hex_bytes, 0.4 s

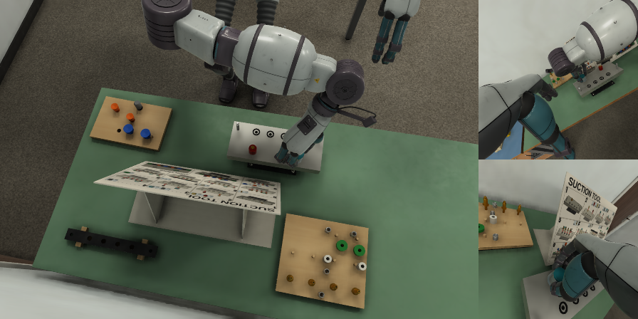R 134 867 346, 0 100 0, -82 0 -57, 28, tips 21 32 153, 34 79 154, 9 82 154. L 326 663 580, 0 100 0, 19 0 98, 119, tips 21 14 152, 30 -130 154, 6 -130 154. Base. Camera 1772, -3 93 36, 100 3 0

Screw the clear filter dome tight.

8008067F9800800800A3C8027947FF8038867FF80085B7FF800800800800800800000800800800800800800800800800800800800
